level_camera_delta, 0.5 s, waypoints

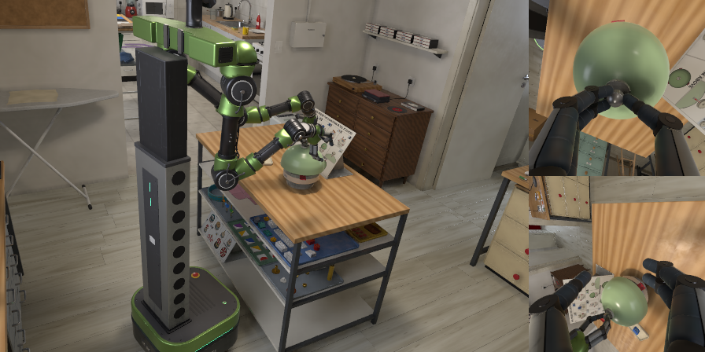R 341 765 1737, 53 78 33, -58 62 -53, 72, tips 0 -45 146, 12 44 147, -12 44 147. L 288 848 2026, -5 100 -6, 65 8 76, 13, tips 0 16 144, 12 -13 145, -12 -15 146. Base. Camera 1093, 4 47 88, 100 -9 0

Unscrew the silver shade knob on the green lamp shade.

R499500499t500500500i500500500m500500500 L498499500501347501487t500475487i500516493m500520492 B500500500
